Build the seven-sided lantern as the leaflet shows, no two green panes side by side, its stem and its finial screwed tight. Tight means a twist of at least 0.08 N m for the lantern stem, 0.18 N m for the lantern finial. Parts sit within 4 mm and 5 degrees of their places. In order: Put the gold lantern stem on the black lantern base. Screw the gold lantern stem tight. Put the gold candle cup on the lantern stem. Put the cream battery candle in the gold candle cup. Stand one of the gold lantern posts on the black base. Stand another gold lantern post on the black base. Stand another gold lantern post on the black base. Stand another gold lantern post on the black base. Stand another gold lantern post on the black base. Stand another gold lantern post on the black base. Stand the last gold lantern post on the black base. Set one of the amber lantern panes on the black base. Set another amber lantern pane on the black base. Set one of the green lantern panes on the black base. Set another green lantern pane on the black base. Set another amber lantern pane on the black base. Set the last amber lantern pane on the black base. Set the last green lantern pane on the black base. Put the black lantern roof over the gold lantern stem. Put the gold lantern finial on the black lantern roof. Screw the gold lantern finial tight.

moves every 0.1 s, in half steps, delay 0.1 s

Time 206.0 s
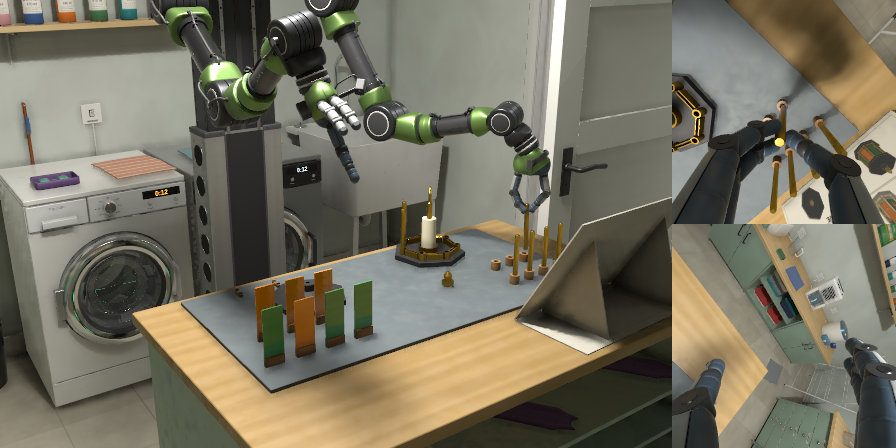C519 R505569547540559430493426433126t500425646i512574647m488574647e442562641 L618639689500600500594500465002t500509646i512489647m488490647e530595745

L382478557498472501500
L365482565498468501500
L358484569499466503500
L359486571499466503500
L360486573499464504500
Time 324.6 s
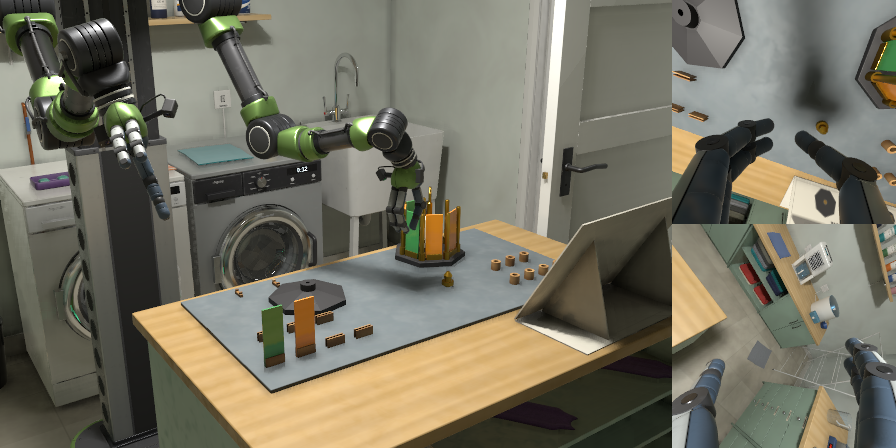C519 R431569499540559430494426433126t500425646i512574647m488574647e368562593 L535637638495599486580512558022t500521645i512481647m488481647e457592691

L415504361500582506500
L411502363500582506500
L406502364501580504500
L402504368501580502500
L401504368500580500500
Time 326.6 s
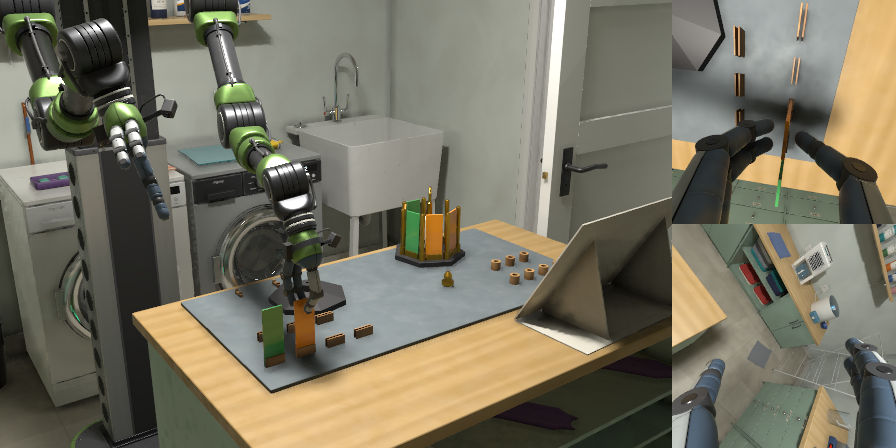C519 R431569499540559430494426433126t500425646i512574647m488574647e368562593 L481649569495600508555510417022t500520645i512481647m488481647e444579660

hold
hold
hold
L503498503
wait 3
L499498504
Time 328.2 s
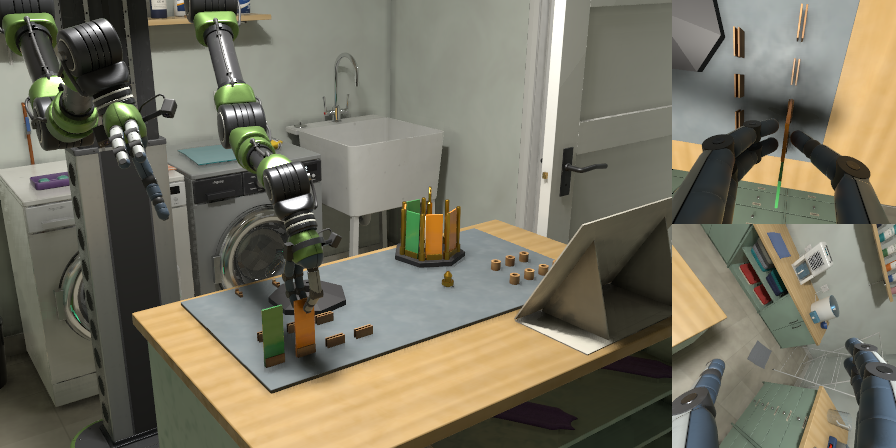C519 R431569499540559430494426433126t500425646i512574647m488574647e368562593 L482649569495600508555510417007t500513646i512488647m488490647e444579660

Lt500494500i500506500m500506500
Lt500496500i500506500m500502500
Lt500498499i500501499m500503498
Lt500490495i500506497m500509496
L499496503t500483491i500512494m500515493
L501490502t500479488i500515492m500519491
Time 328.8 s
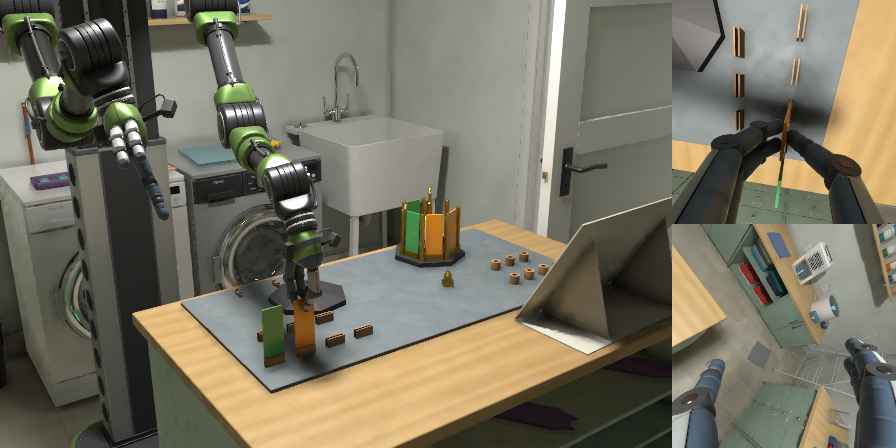C519 R431569499540559430494426433126t500425646i512574647m488574647e368562593 L482649569495600508555510417000t500509646i512492647m488492647e444579660

L501480502
L499470503i500515493
L499462503
L499456503
L499460503
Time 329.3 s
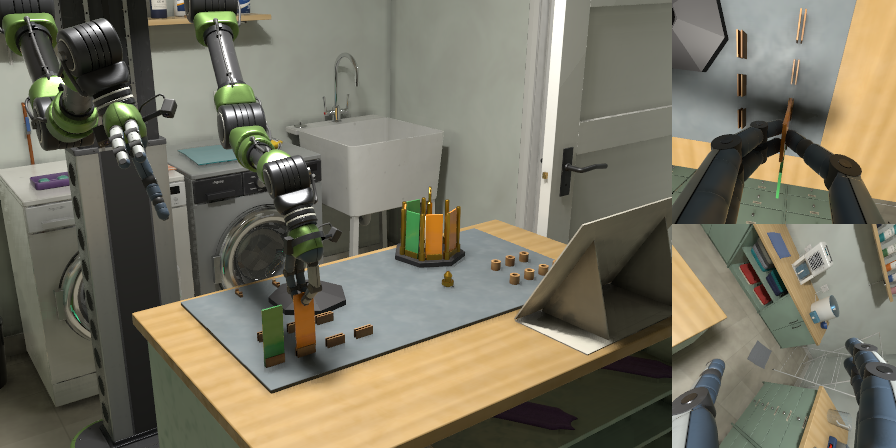C519 R431569499540559430494426433126t500425646i512574647m488574647e368562593 L482644569495600508555510417000t500508645i512493646m488493647e444579660

hold
hold
hold
hold
L524492515503494501500
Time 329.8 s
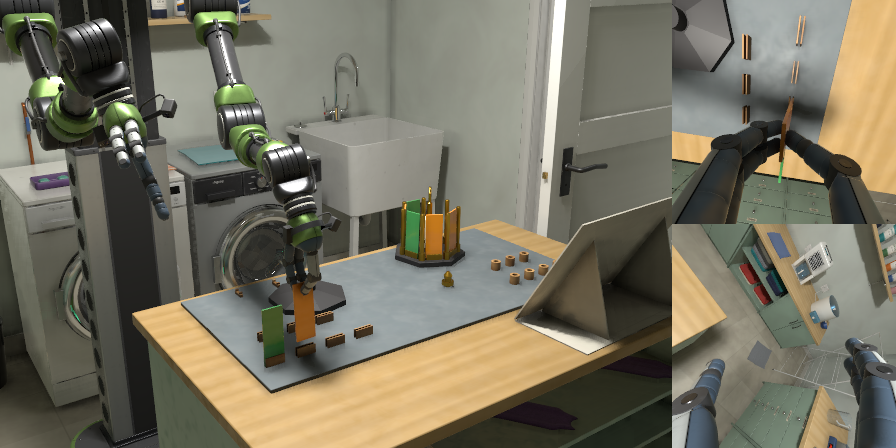C519 R431569499540559430494426433126t500425646i512574647m488574647e368562593 L482640569495600508555510417000t500508645i512493646m488493647e444579660

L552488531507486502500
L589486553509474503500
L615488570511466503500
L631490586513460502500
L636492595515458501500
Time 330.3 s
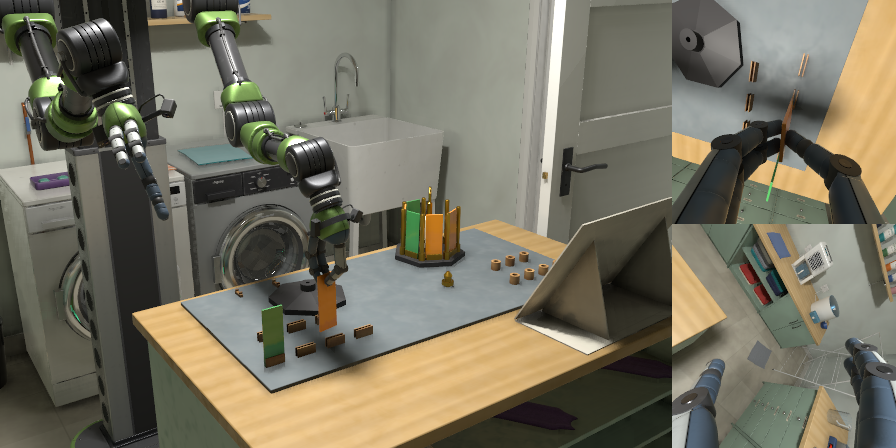C519 R431569499540559430494426433126t500425646i512574647m488574647e368562593 L498639579491599513568516428000t500508645i512493646m488493647e451577662

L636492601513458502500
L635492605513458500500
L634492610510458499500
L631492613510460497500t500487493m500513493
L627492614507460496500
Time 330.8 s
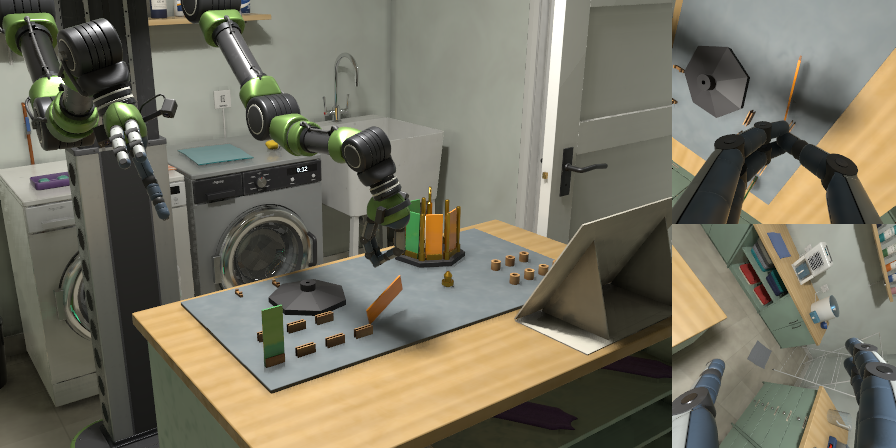C519 R431569499540559430494426433126t500425646i512574647m488574647e368562593 L529637602485597518587521456000t500501641i512497645m488498645e464574666

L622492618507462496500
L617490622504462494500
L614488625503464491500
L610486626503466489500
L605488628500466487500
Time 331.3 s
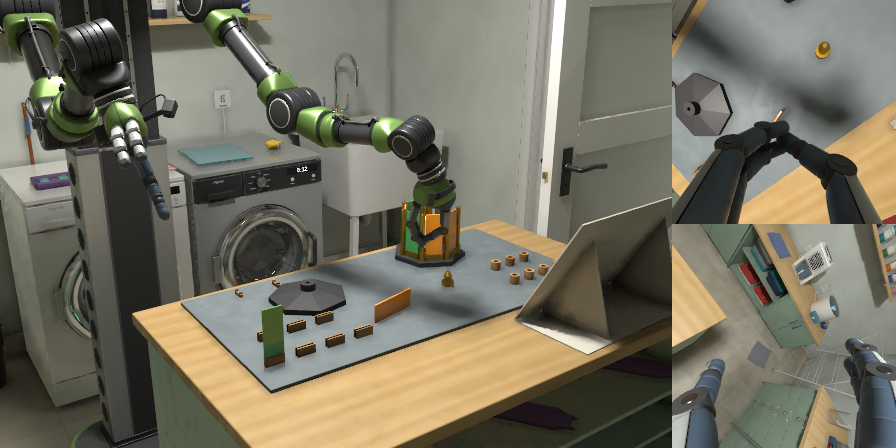C519 R431569499540559430494426433126t500425646i512574647m488574647e368562593 L550636625485597516596518478000t500501641i512497645m488498645e475573675

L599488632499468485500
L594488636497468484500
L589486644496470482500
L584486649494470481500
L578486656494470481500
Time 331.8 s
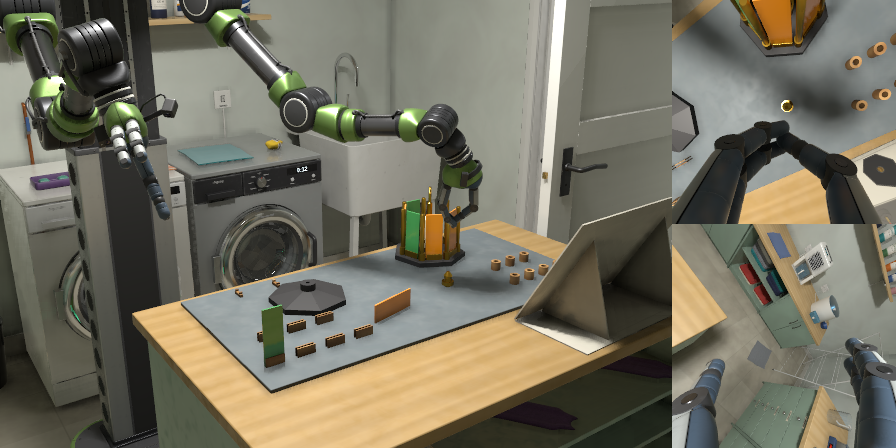C519 R431569499540559430494426433126t500425646i512574647m488574647e368562593 L572634656493599511600507502000t500501641i512497645m488498645e480575688

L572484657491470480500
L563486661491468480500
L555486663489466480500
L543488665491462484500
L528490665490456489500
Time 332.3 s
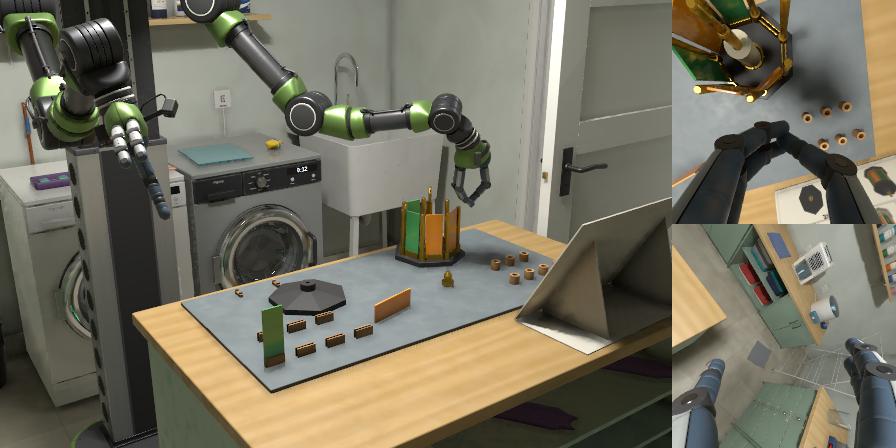C519 R431569499540559430494426433126t500425646i512574647m488574647e368562593 L585631688504600504596495526000t500501641i512497645m488498645e481580703

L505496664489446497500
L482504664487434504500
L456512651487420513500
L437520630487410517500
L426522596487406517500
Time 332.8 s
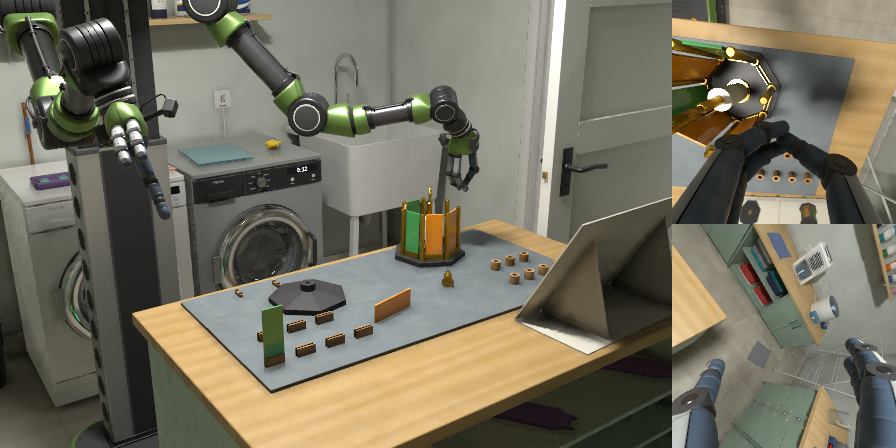C519 R431569499540559430494426433126t500425646i512574647m488574647e368562593 L580633717500600496576503565000t500501641i512497645m488498645e480583715

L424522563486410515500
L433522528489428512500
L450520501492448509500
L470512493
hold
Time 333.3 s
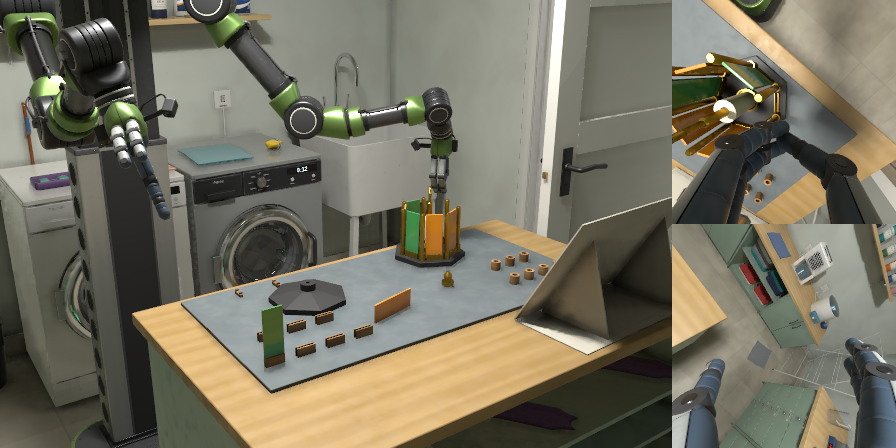C519 R431569499540559430494426433126t500425646i512574647m488574647e368562592 L568638723497599487536513592000t500501641i512497645m488498645e477586718

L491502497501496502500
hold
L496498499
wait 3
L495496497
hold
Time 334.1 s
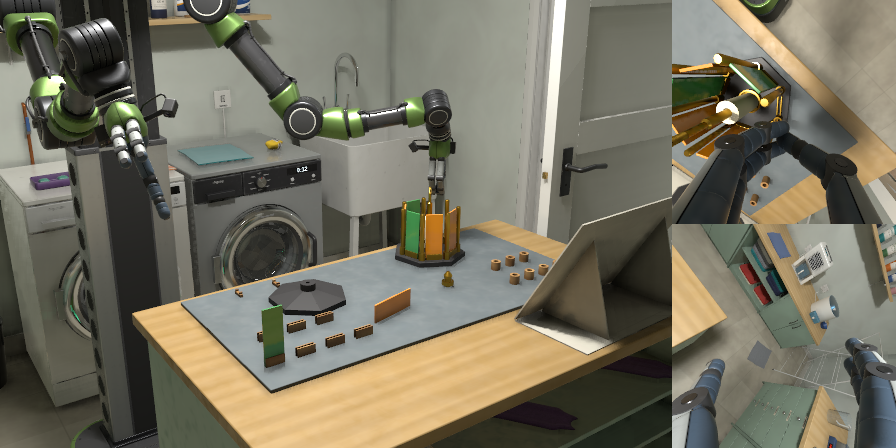C519 R431569499540559430494426433126t500425646i512574647m488574647e368562593 L568638723496599487535513593000t500501641i512497645m488498645e477586718

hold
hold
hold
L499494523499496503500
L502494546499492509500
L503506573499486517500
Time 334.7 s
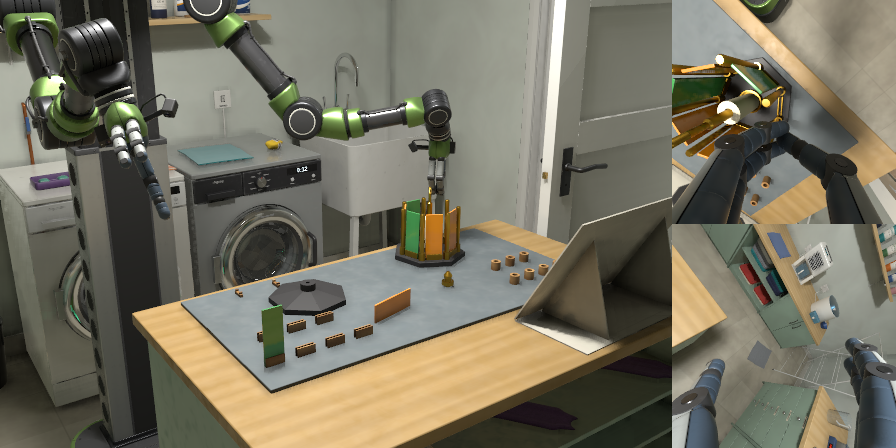C519 R431569499540559430494426433126t500425646i512574647m488574647e368562593 L567638724496599487534513593000t500501641i512497645m488498645e478585719

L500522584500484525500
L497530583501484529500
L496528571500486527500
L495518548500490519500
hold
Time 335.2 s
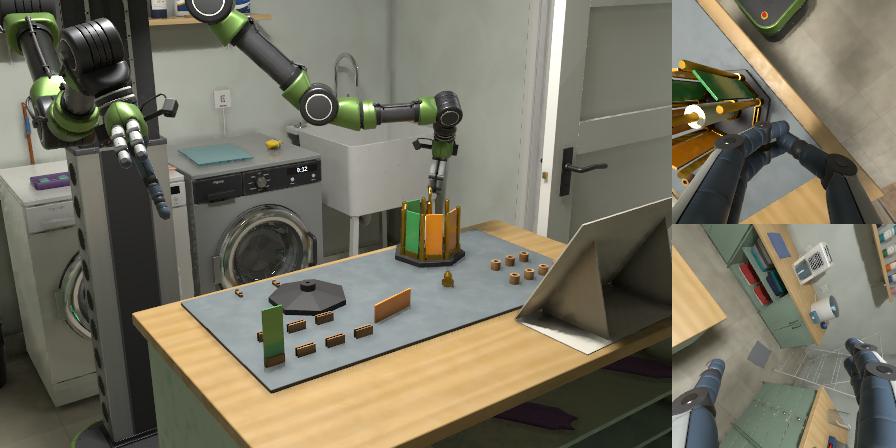C519 R431569499540559430494426433126t500425646i512574647m488574647e368562593 L568642739480597485522519596000t500501641i512497645m488498645e489574725

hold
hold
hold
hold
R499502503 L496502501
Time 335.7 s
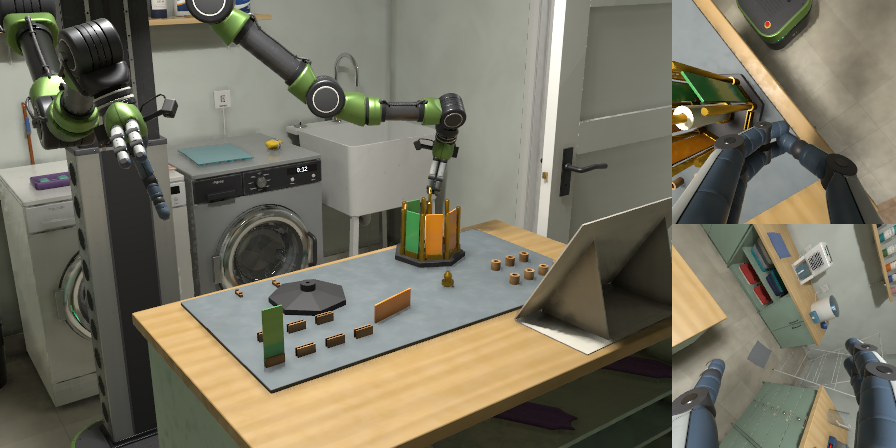C519 R431569499540559430494426433126t500425646i512574647m488574647e368562592 L567643741477596485520520596000t500501641i512497645m488498645e490573726

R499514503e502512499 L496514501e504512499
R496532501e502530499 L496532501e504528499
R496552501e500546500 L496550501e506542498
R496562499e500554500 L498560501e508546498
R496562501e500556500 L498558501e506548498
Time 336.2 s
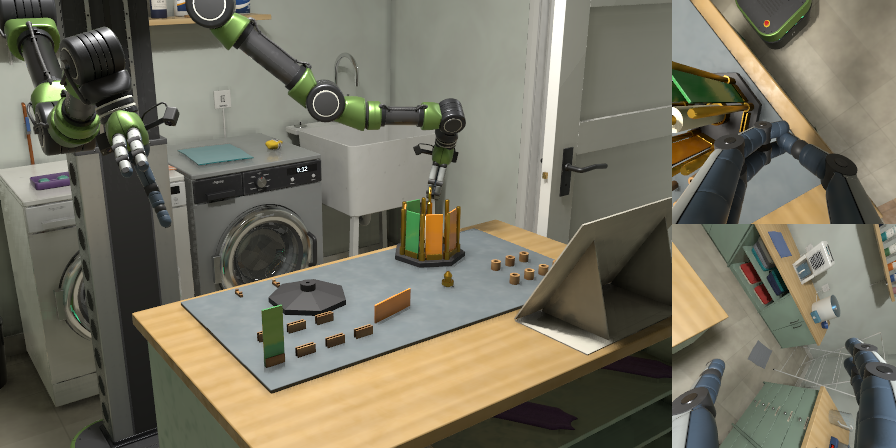C519 R431575499540559430494426433126t500425646i512574647m488574647e368569593 L567649741477596485520520596000t500501641i512497645m488498645e491579726

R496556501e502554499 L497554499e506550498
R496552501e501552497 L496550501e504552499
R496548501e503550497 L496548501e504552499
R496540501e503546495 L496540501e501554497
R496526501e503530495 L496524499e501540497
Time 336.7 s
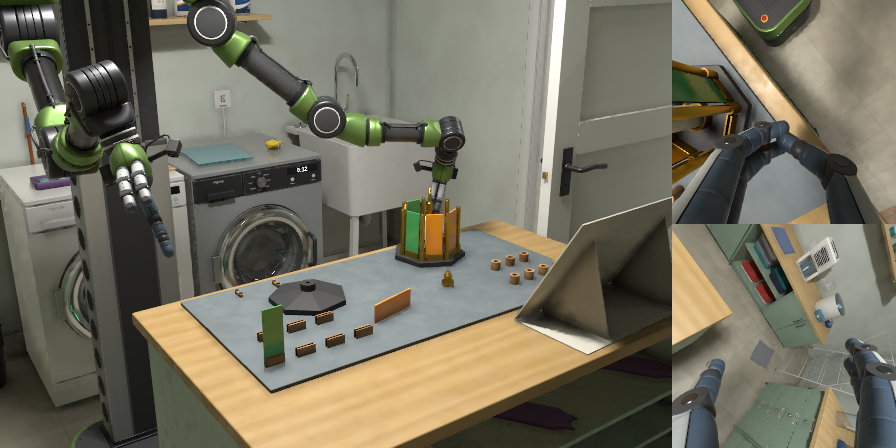C519 R431587499540559430494426433126t500425646i512574647m488574647e368580593 L567661741477596485520520596000t500501641i512497645m488498645e491590726

hold
hold
L496500501
hold
hold
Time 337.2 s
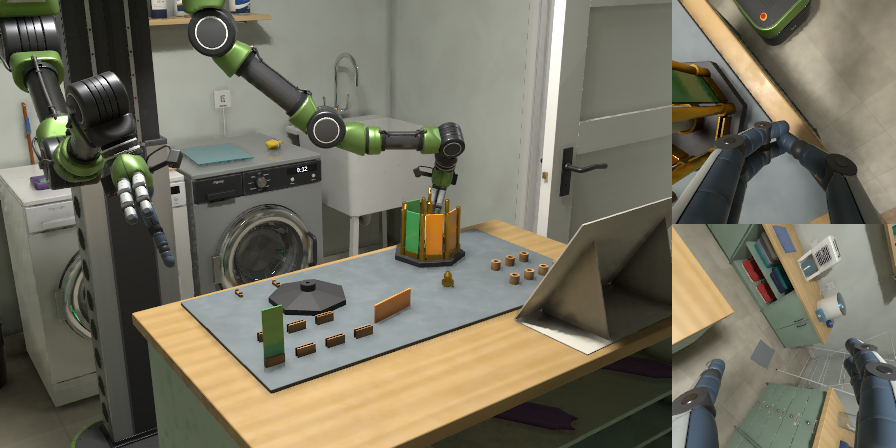C519 R431589499540559430494426433126t500425646i512574647m488574647e368582593 L567663741478596485520520596000t500501641i512497645m488498645e490593726

hold
L509488489497482497500t500490494i500509495m500511494
L521478474494464494500t500500499i500500498m500501498
L538462454489440491500t500513503i500489501m500488501
L552452439486422488500t500518504i500485502m500486501
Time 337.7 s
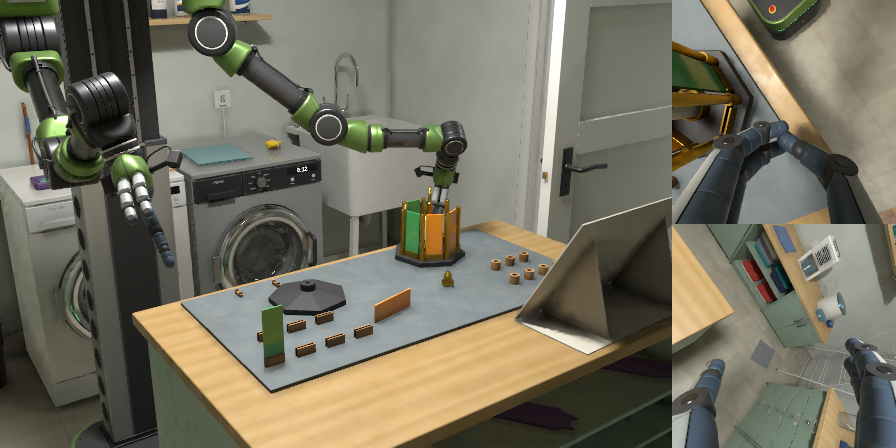C519 R431589499540559430494426433126t500425646i512574647m488574647e368582593 L570661737483596479504522597000t500504642i512494644m488495645e493590726

L563444427484410488500m500486502
L565442420482402489500
L566442418482400491500
L565442414482398491500m500498500
L562442413484398495500t500501500
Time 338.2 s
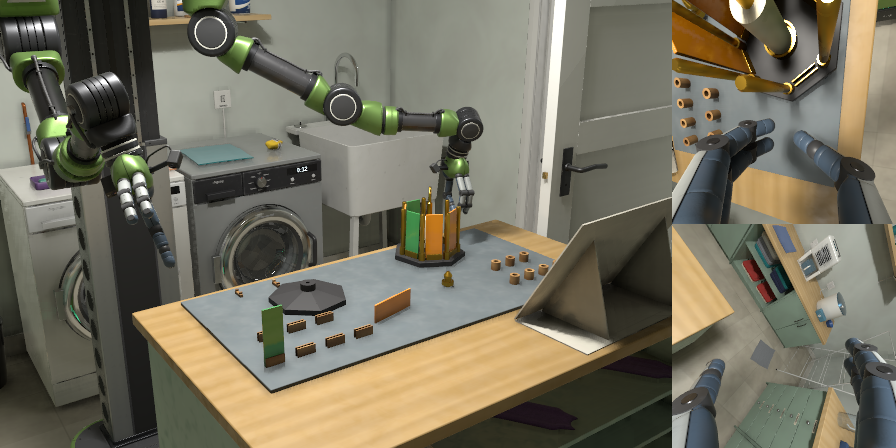C519 R431589499540559430494426433126t500425646i512574647m488574647e368582593 L585650721511593465446535577021t500519645i512482646m488482647e504575724

L555446409486398496500
L543452406487398500500
L527462403489398504500
L512474400490398509500
L495484394494398514500
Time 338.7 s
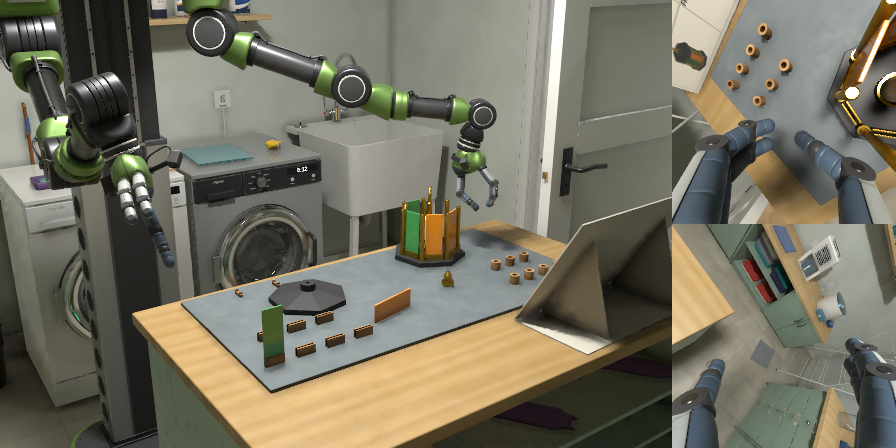C519 R431589499540559430494426433126t500425646i512574647m488574647e368582593 L596642699534591476408538512022t500520645i512481646m488481647e508566716

L478494392497398522500
L462504390497400528500
L446512391498402532500
L436516393498402534500
L422520395499402536500
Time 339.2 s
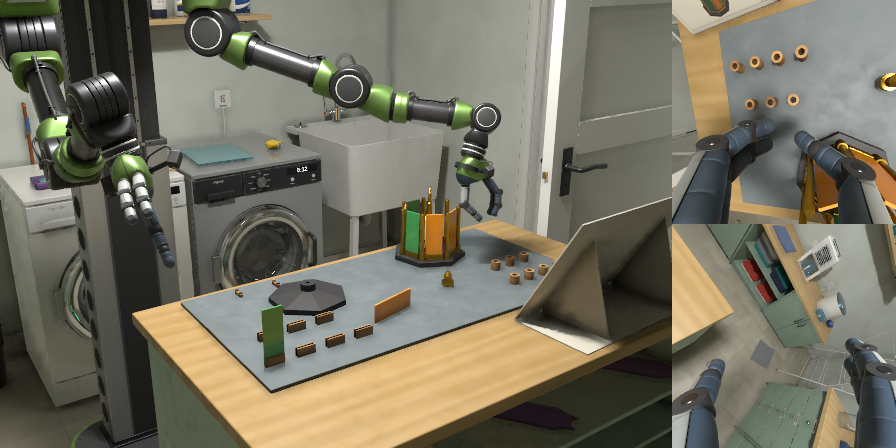C519 R431589499540559430494426433126t500425646i512574647m488574647e368582593 L588644677524597497417519448022t500520645i512481646m488481647e507565705

L414516397497402537500
L406518398498404539500
L404518399498404539500
L403522397496406541500
L403524397497406543500
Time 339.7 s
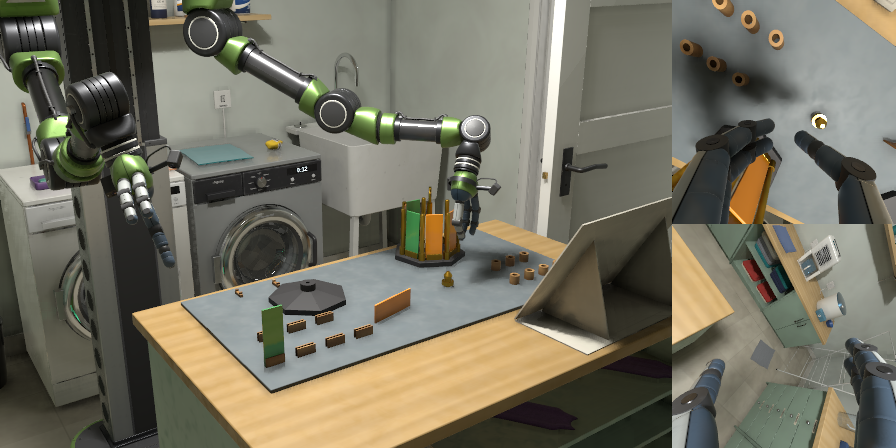C519 R431589499540559430494426433126t500425646i512574647m488574647e368582593 L570648656496600504466502406022t500520645i512481646m488481647e497580697

L406526398495406544500
L407528402496406546500
L411530407495408548500
L414534410495408548500
L420538416493410549500
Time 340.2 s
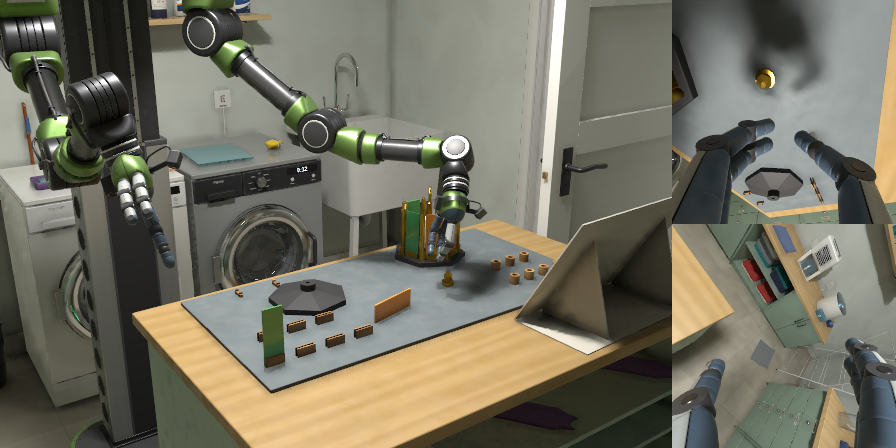C519 R431589499540559430494426433126t500425646i512574647m488574647e368582593 L554654637468594490524498403022t500520645i512481646m488481647e487591693

L429544424493414549500
L442546439493428542500
L455544453494444533500
L472530471496466520500
L485514486499482509500
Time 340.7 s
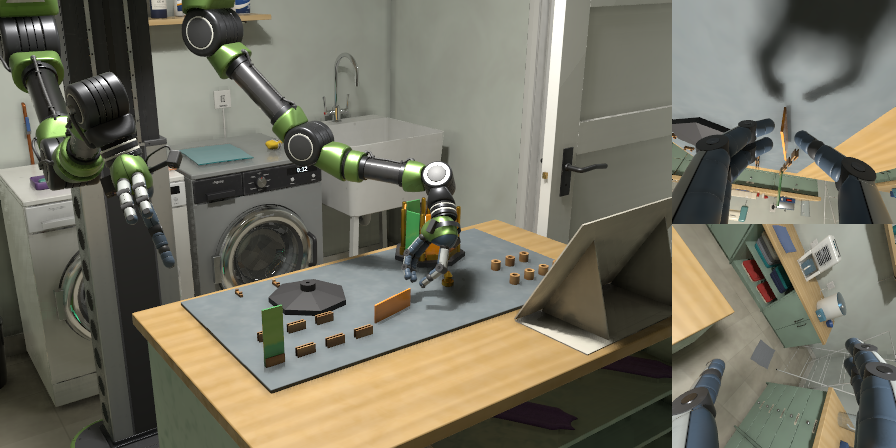C519 R431589499540559430494426433126t500425646i512574647m488574647e368582593 L543663624453582467566508425022t500520645i512481646m488481647e480598692

hold
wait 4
L497498503
hold
hold
L487508500
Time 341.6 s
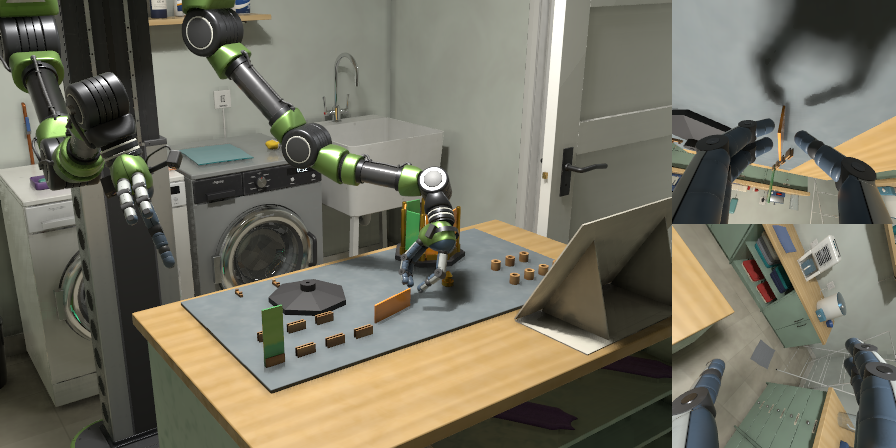C519 R431589499540559430494426433126t500425646i512574647m488574647e368582593 L542664624454582466568508427022t500520645i512481646m488481647e479598692

L480520496
L475528493498500501500
L476526491
L478526490
L480524490
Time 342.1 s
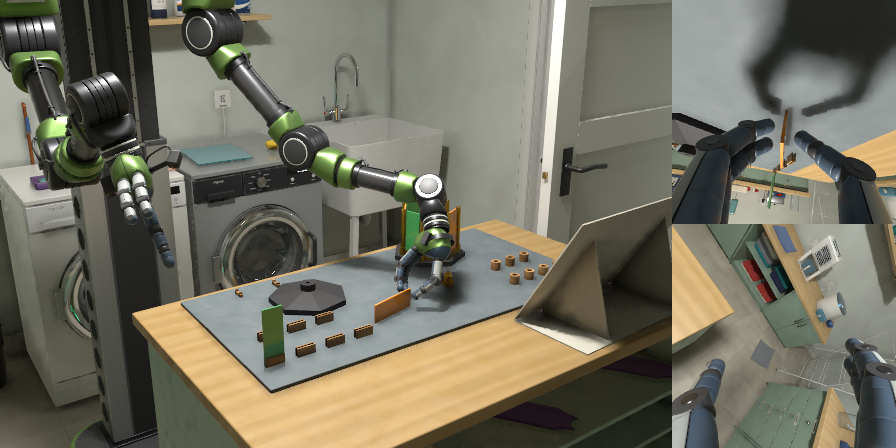C519 R431589499540559430494426433126t500425646i512574647m488574647e368582593 L538669622453581465568508427022t500520645i512481646m488481647e477600692

L486518494
hold
hold
L496498501
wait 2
Lt500495500i500505500m500505500
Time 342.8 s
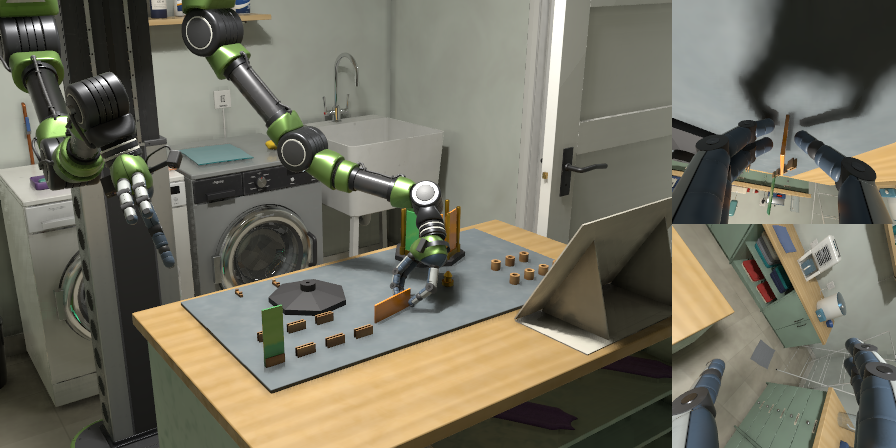C519 R431589499540559430494426433126t500425646i512574647m488574647e368582593 L537671621453581465568508427021t500520645i512482646m488481647e477600692

hold
Lt500495500i500505500m500505500
Lt500495500i500505500m500505500
Lt500495500i500505500m500505500
Lt500495500i500505500m500505500
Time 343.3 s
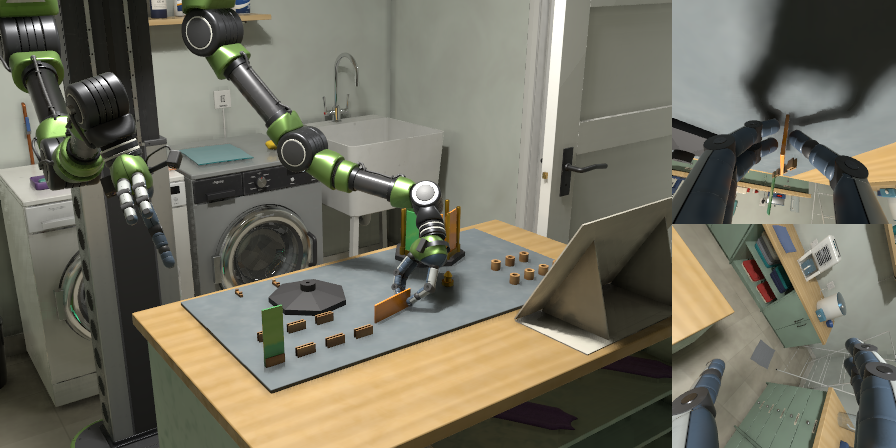C519 R431589499540559430494426433126t500425646i512574647m488574647e368582593 L537671621453581465568508427005t500512646i512489647m488489647e477600692

Lt500495500i500505500m500505500
Lt500495500i500505500m500506500
Lt500497499i500503499m500503499
Lt500489494i500508496m500508496
Lt500482489i500514492m500514492
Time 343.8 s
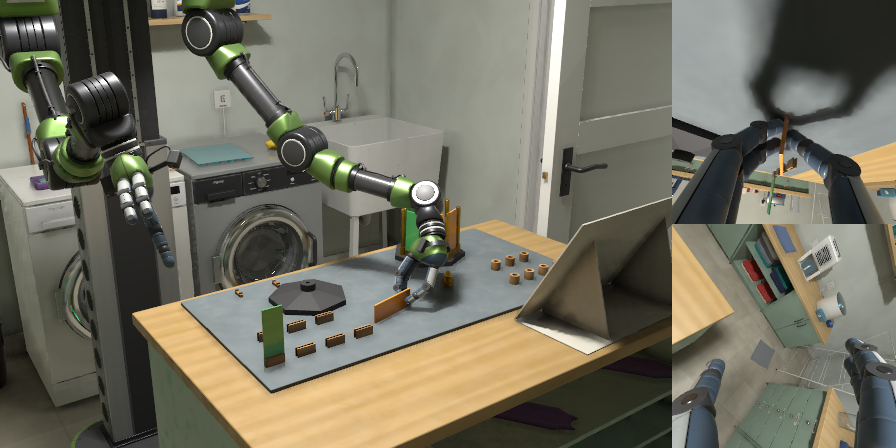C519 R431589499540559430494426433126t500425646i512574647m488574647e368582593 L537671621453581465568508427000t500509646i512492647m488492647e477600692

Lt500480488i500516492m500516492
hold
Lt500481490
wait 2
L496496501
L496494501
L499488503
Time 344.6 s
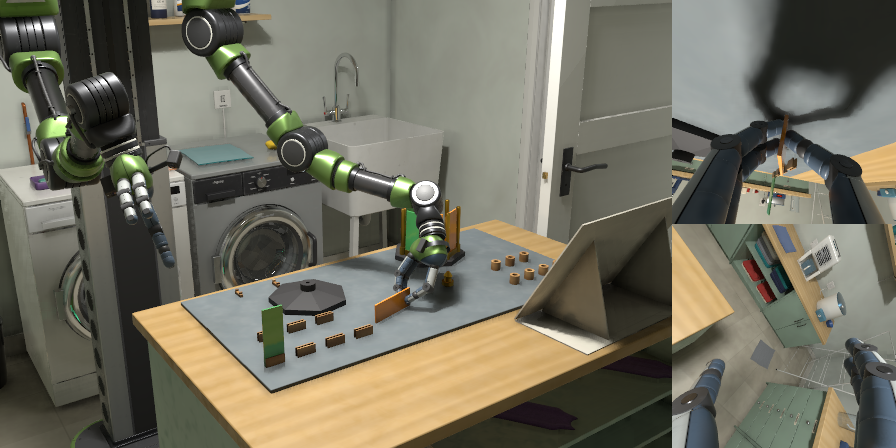C519 R431589499540559430494426433126t500425646i512574647m488574647e368582593 L537671621453581465568508427000t500508644i512493646m488492646e477600692

L499484503
L499480503
L496476501
L496470501
L498466501
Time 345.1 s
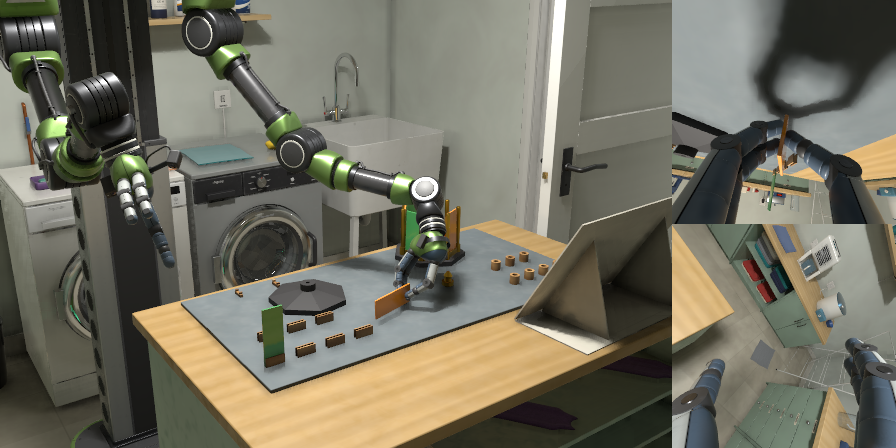C519 R431589499540559430494426433126t500425646i512574647m488574647e368582593 L537667621453581465568508427000t500508644i512493646m488492646e476601692

L499470503
L499480503
hold
L496494501
hold
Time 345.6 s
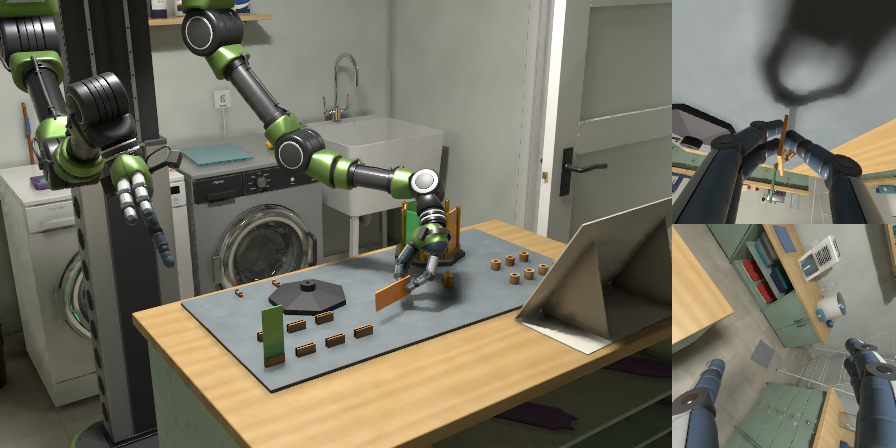C519 R431589499540559430494426433126t500425646i512574647m488574647e368582593 L538664622453581465568508427000t500508644i512493646m488492646e475602693

hold
L493494525498504488500
L490490554496508474500
L480484595493512454500
L471478623491514440500t500482491m500516492
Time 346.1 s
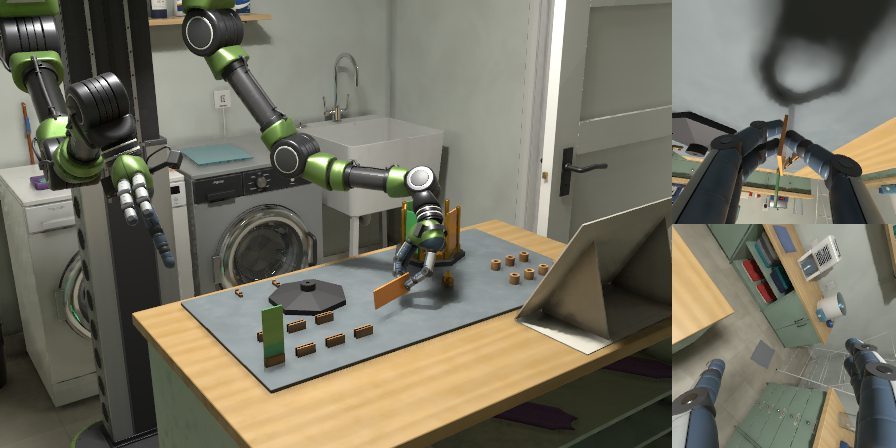C519 R431589499540559430494426433126t500425646i512574647m488574647e368582593 L537663628462586465566499425000t500508644i512493646m488492646e468609698

L465470644490518432500
L461464653492520429500
L465460657494522430500
L468462660497522434500
L473462662499522437500
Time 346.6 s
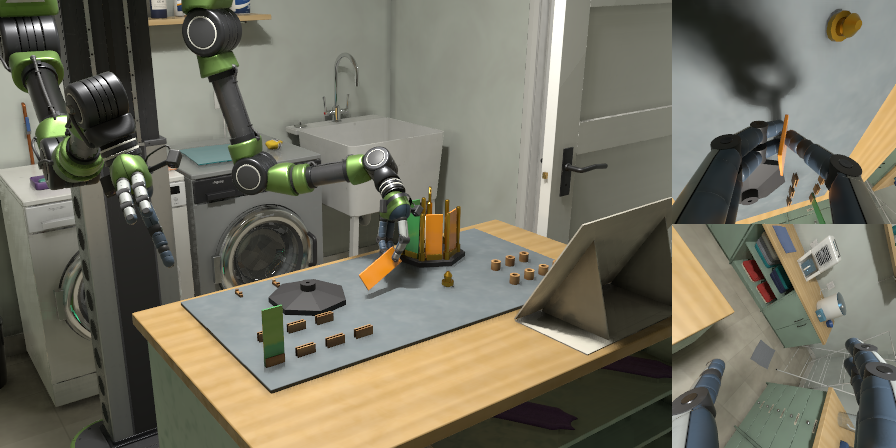C519 R431589499540559430494426433126t500425646i512574647m488574647e368582593 L530656662505593463544465417000t500508644i512493646m488493646e439622715

L477460663502524441500
L482460664505524444500
L485458662507526445500
L492458662512526448500
L502458661516526451500
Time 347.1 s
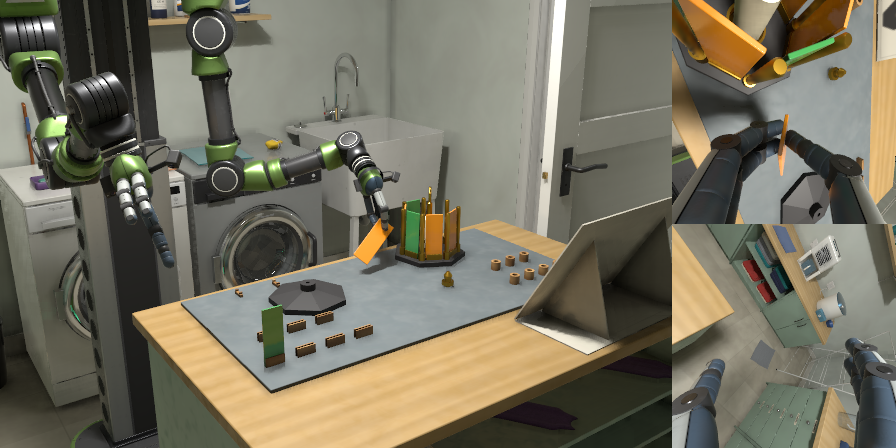C519 R431589499540559430494426433126t500425646i512574647m488574647e368582593 L528648691532587464516457411000t500508644i512493646m488493646e422624720

L521456657523526453500
L542458650529526455500
L569460635536524455500
L593464619540522455500
L615468595542518455500
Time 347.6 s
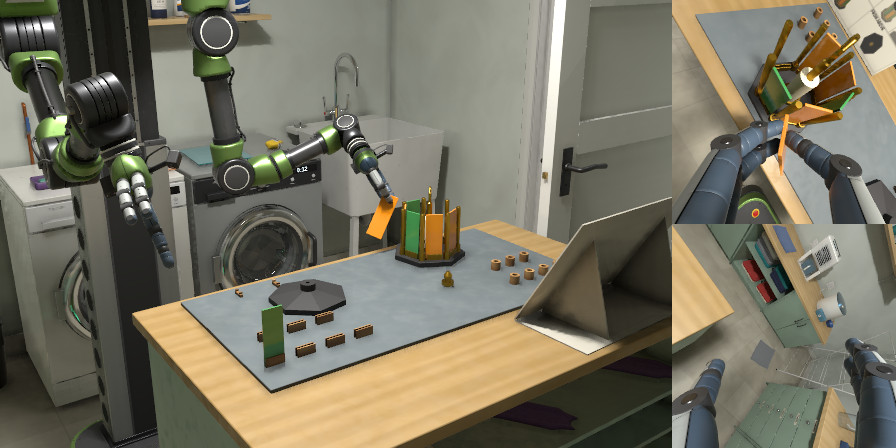C519 R431589499540559430494426433126t500425646i512574647m488574647e368582592 L537640721554579473488475404000t500508644i512493646m488493646e431624724

L629470567542516453500
L633480526537512452500
L624490487529508453500
L592502460519506460500
L554510451510504472500
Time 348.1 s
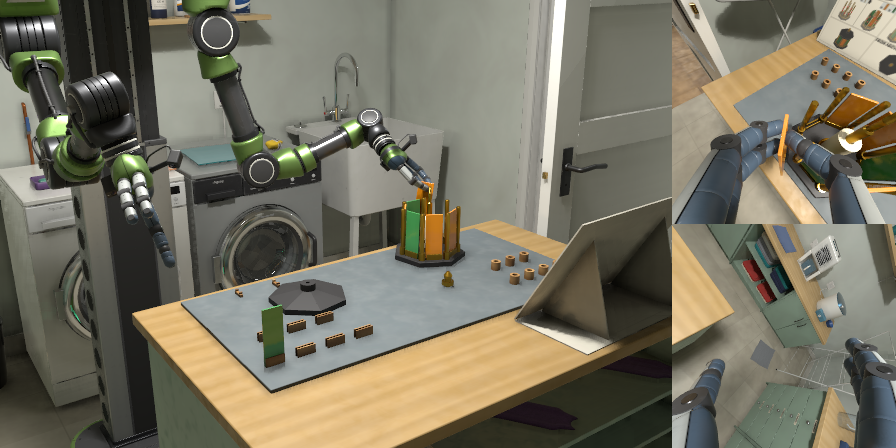C519 R431589499540559430494426433126t500425646i512574647m488574647e368582593 L565637725577563485476506403000t500508644i512493646m488493646e445621728

L522510464505502482500
L504506480501500491500
hold
hold
hold
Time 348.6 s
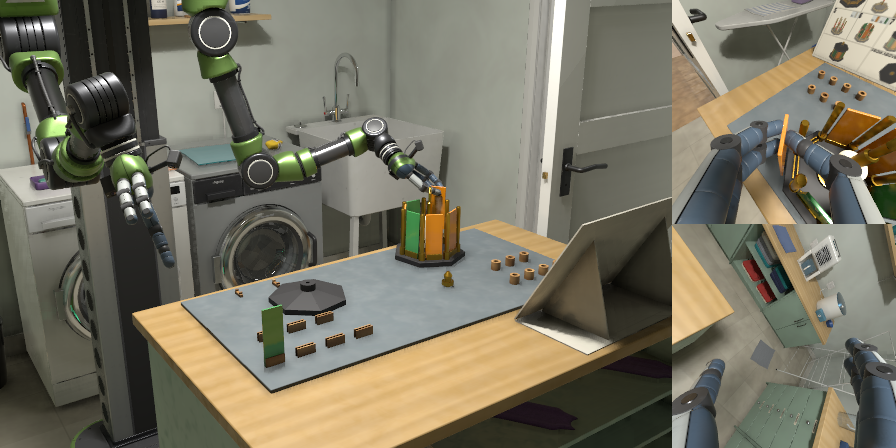C519 R431589499540559430494426433126t500425646i512574647m488574647e368582593 L566638722580559485476508403000t500508644i512493646m488493646e444621726

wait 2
L494502494497502499500
L489506487
L487508479
L486508477
L487508479
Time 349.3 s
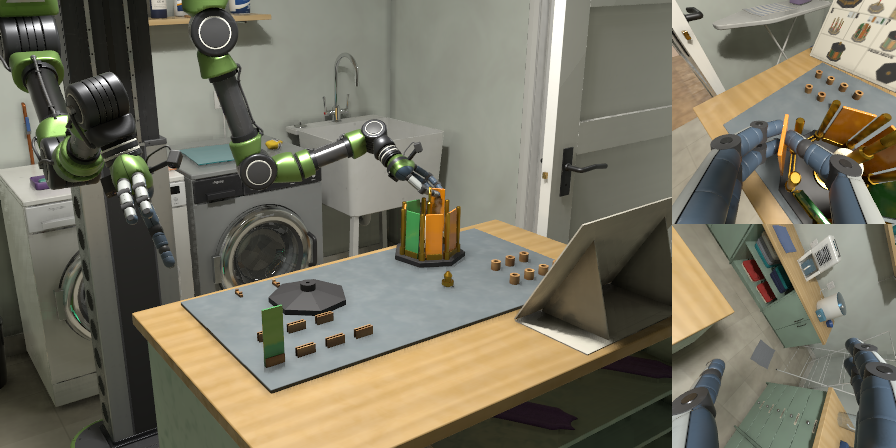C519 R431589499540559430494426433126t500425646i512574647m488574647e368582593 L565640719580558484476507403000t500508644i512493646m488493646e442622725

L490510482
hold
L496502495
Lt500483492i500516492m500517492
hold
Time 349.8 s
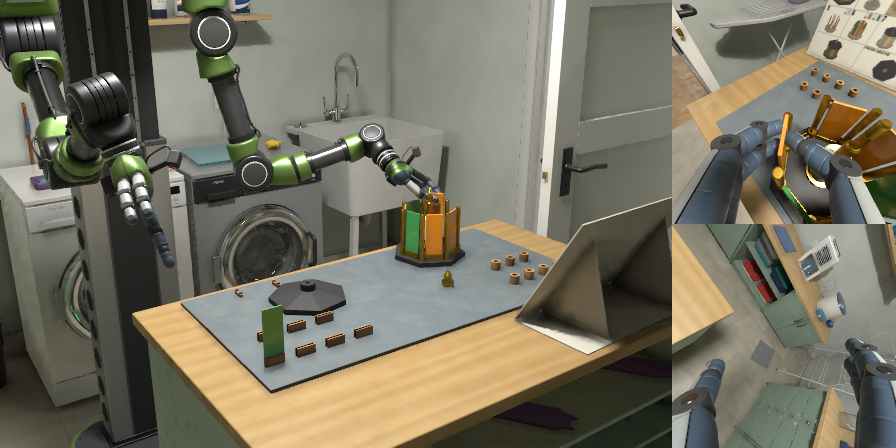C519 R431589499540559430494426433126t500425646i512574647m488574647e368582593 L564641716580558484476507403000t500508644i512493646m488493646e441622724

hold
L496502501
L496508501
L496514501
L496518501
